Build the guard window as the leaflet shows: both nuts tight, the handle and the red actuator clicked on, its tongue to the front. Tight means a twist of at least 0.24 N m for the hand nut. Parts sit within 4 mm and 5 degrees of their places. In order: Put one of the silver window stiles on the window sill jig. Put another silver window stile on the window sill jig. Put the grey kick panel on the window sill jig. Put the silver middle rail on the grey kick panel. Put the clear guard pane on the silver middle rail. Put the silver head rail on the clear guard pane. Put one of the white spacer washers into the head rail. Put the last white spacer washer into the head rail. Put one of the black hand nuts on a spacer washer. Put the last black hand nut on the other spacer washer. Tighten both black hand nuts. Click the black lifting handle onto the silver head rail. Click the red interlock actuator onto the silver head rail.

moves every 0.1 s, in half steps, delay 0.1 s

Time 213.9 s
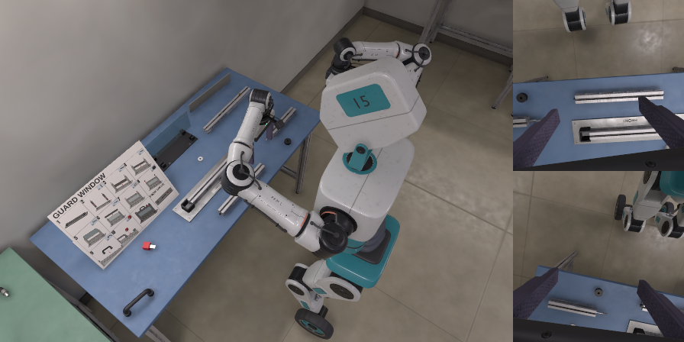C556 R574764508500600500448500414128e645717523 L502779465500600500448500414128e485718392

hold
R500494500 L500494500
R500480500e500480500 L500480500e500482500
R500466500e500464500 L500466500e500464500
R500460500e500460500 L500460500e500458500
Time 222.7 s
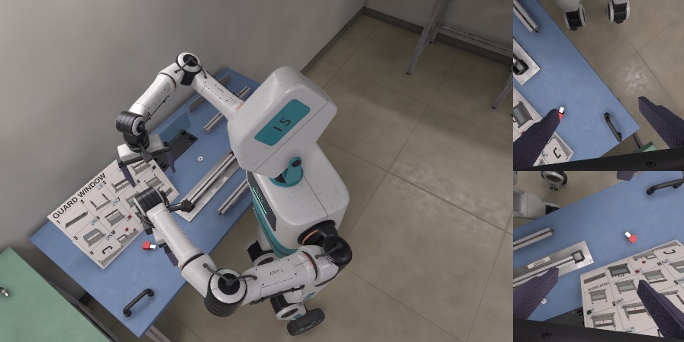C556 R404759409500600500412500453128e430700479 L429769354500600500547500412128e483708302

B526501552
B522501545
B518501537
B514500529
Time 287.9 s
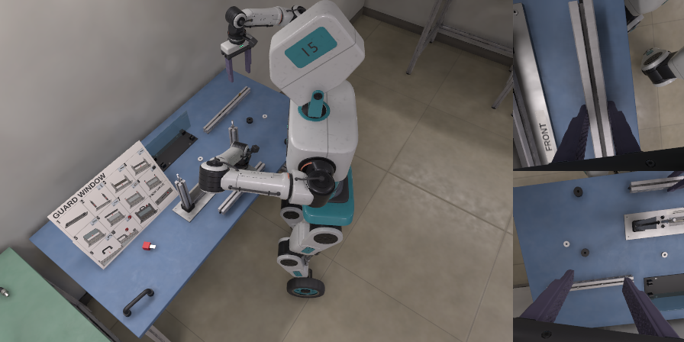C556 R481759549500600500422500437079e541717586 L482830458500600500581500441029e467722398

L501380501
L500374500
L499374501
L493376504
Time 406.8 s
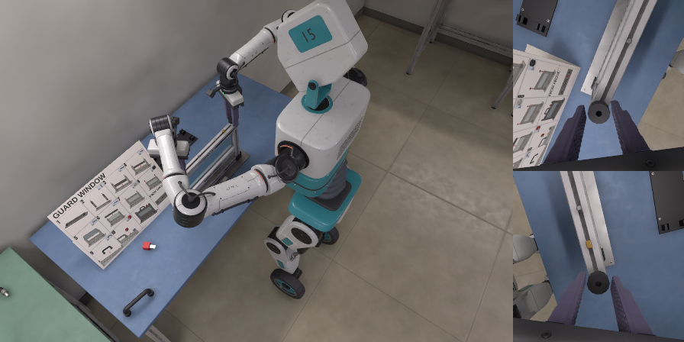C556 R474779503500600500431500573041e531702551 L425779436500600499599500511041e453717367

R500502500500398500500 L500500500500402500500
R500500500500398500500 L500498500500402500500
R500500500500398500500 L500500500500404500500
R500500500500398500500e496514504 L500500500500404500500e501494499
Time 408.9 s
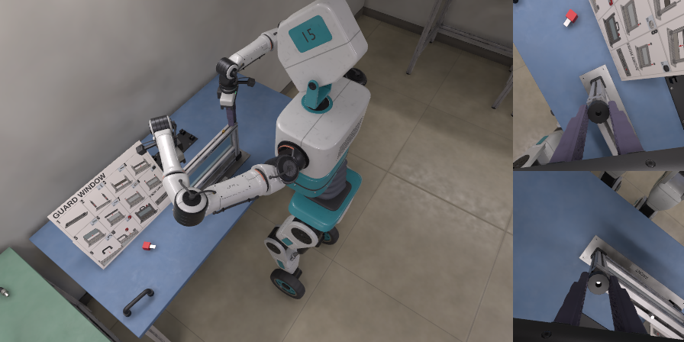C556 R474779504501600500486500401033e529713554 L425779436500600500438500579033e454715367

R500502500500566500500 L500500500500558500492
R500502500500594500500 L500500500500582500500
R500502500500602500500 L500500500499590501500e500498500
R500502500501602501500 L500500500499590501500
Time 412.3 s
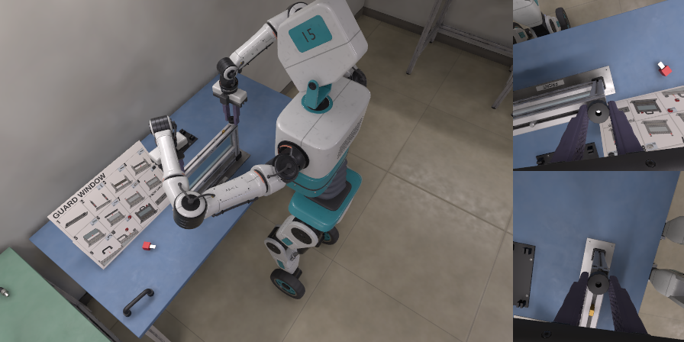C556 R474779503500600500584500446033e535682534 L425779436500600500433500426032e453719367

hold
hold
hold
hold
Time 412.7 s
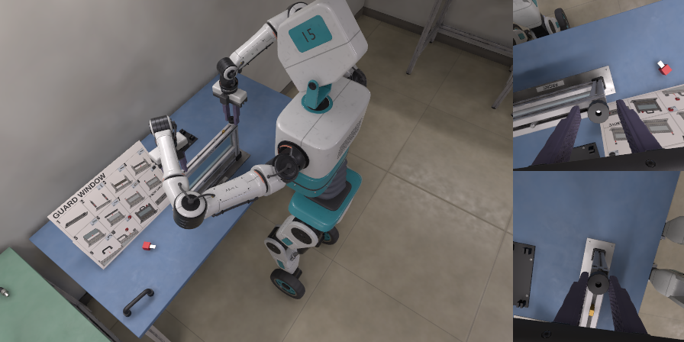C556 R474779503500600500584500446052e535682534 L425779436500600500432500427058e453719367

R500500500500502500500
hold
hold
R507484507500498500500 L497484491500494500500
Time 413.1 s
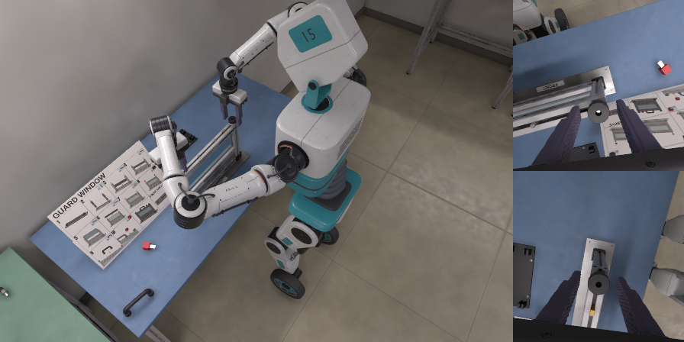C556 R474779504500600500584500446058e535682534 L425779436500600500432500427058e453719367

R520454520500492500500 L492458477500484500500
R541444544500480500500 L485452453500468500500
R567458571500464500500 L478468429500448500500
R581472588500452500500 L471486419499434499500
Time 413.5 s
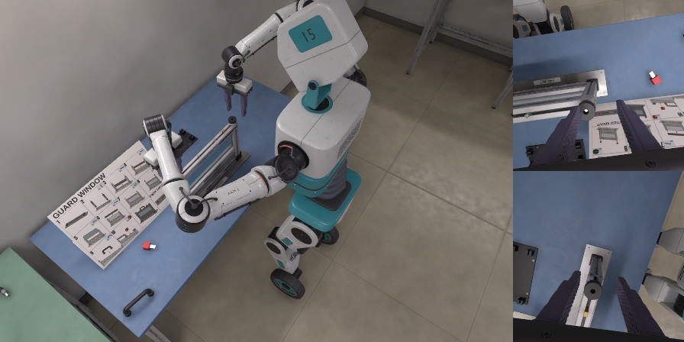C556 R483770513500600500591500459058e547677543 L422771426500600500452500412058e457720362

R586480593501444499500 L471494419499430499500
R587486594501440499500 L472498423499430501500
R586486593500436497500e601524571 L475500429499430501500
R587486594500434497500e603532562 L476500433499430499500
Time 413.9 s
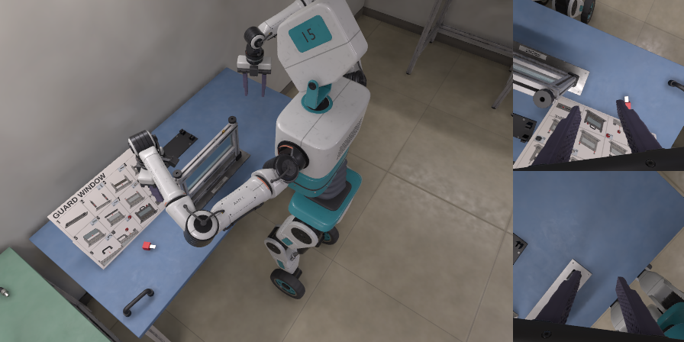C556 R504765536499600499599501511058e570680562 L415770407500600500512500401058e462725354

R587486594501432499500e604552563 L475500435499430499500
R587486594503434497500e601572560 L476500436499430501500
R587486594503436497500e599572543 L478500438499432501500
R587486594503440497500e596566526 L479500439499432501500
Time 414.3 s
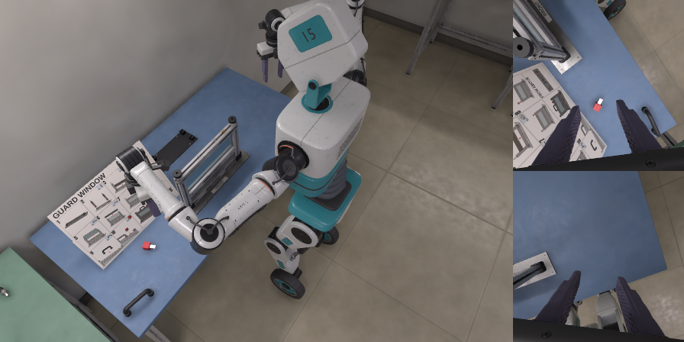C556 R521762555499600499585501552058e594695574 L410770395500600500556500417058e466729351

R587484594501444499500e590564515 L479500442499430501500
R580486587500452497500 L479500442500430500500
R569490575501464496500 L479500442500430500500
R546492550503478497500 L478502443499430501500
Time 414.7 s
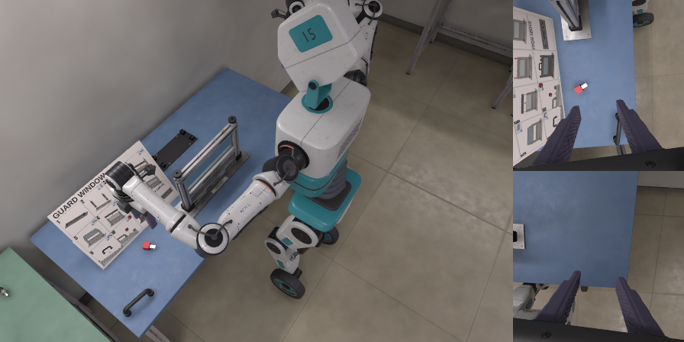C556 R538759573499600499561501579058e612709576 L406770382500600500591500459058e468730349

R521496521 L479502442497430500500
R504498507 L479500442500432500500
L478500443500432500500
L479504445499430501500
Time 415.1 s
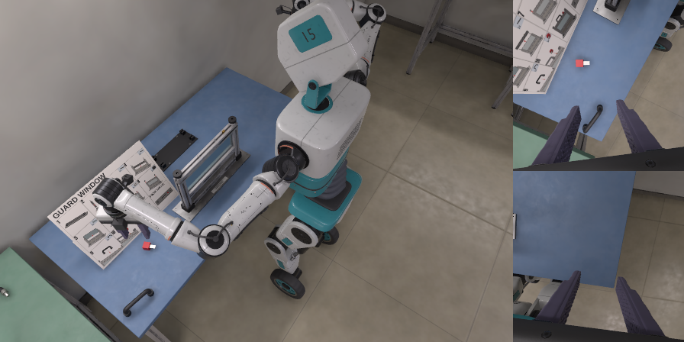C556 R541759576500600500558500582058e614710576 L401770367501600500598499519058e468731349

L481506446499430501500
L481514443499430501500
L481522446499430501500
L482530450499432501500
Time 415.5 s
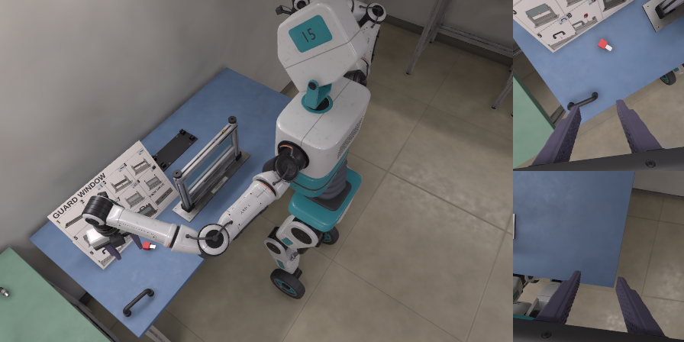C556 R541759576500600500558500582058e614710576 L397773356500600500578500562058e468731349

L483536455500432500500
L486546460500430500500
L488554467499430501500
L490560473499430501500
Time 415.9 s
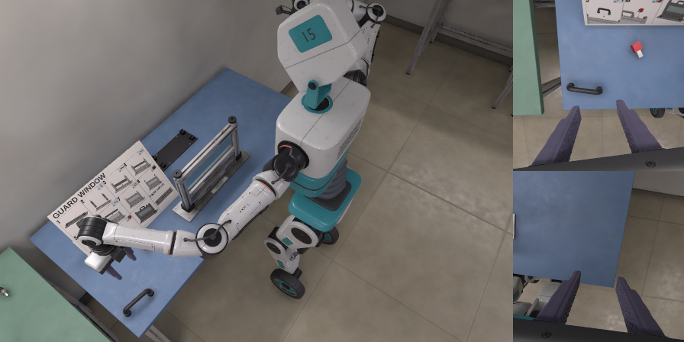C556 R541759576500600500558500582058e614710576 L394785347500600500529500596058e467731349

L493564479499430501500
L493568482499430501500
L493572482501430501500
L492574483501430501500
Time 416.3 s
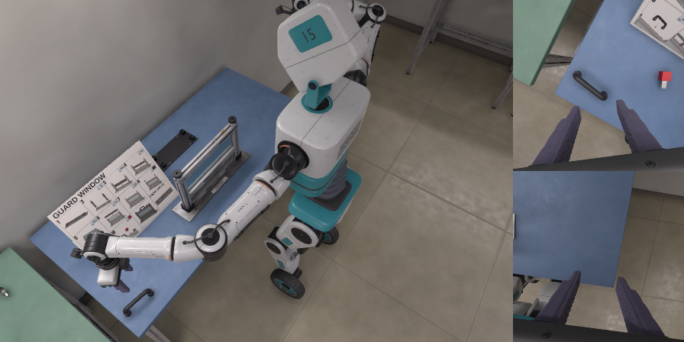C556 R541759576500600500558500582058e614710576 L393799343500600500481500598058e467733349

L493578482500430500500
L493582482499434501500
L493582479500440503500
L493562484500456503500
